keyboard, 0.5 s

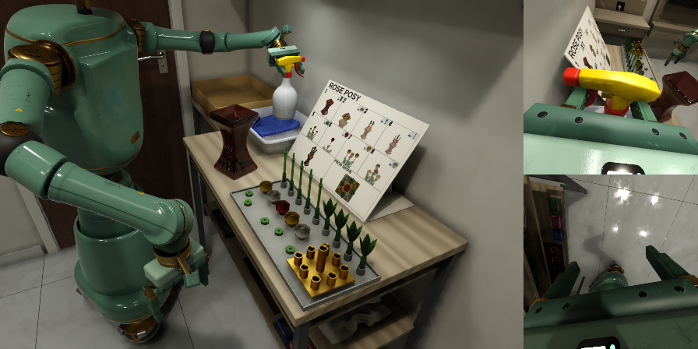R -164 599 457, 0 100 -1, -67 0 -74, 110. L 113 314 1176, 33 35 -88, -94 6 -33, 58. Base. Camera 1393, 1 53 84, 100 -1 0

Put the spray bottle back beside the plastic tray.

L> d10 f81 w7 x1
